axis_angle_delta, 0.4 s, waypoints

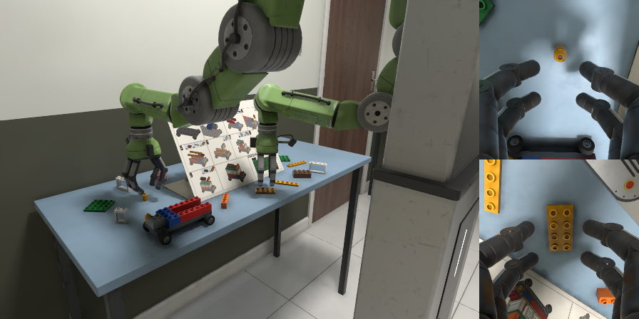R 369 -113 49, 0 0 -100, -69 72 0, 45, tips 19 -31 147, 18 31 147, -18 31 147, -18 -31 147. L 560 203 55, 0 0 -100, 0 -100 0, 37, tips 19 27 147, 18 -26 147, -18 -27 146, -18 27 147. Base. Camera -237 587 413, 69 -66 -31, -69 -72 0

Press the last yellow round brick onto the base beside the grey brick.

right position: 0.0 0.0 0.0; gripper: 4.5; thumb: 0.0 0.0 0.0; index: 0.0 0.0 0.0; middle: 0.0 0.0 0.0; ring: 0.0 0.0 0.0
left position: 0.3 0.0 -0.4; rotation: -0.14 -0.98 0.11 0.4; gripper: 3.7; thumb: 0.0 -0.1 0.0; index: 0.0 0.0 0.0; middle: 0.0 0.1 0.0; ring: 0.0 0.0 0.0
base: 0.0 0.0 0.0
